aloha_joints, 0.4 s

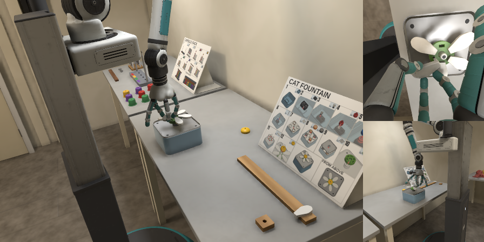R joints -12 56 144 -12 -23 87, 274 67 160, 2 9 -100, 44 -89 -7, 32, tips 0 -16 146, 112 -36 130, 16 24 149, -15 23 150, -86 -28 147. Torso joints 973. Base. Camera -122 -983 686, 36 82 -45, 87 -46 -14
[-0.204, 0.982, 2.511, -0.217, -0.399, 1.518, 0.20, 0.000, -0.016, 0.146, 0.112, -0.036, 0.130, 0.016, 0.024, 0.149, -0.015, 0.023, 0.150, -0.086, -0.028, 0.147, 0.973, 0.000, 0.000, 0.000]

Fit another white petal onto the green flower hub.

[-0.206, 0.998, 2.500, -0.229, -0.407, 1.538, 0.11, 0.000, -0.012, 0.144, 0.112, -0.036, 0.130, 0.016, 0.022, 0.149, -0.014, 0.020, 0.148, -0.086, -0.028, 0.146, 0.973, 0.000, 0.000, 0.000]
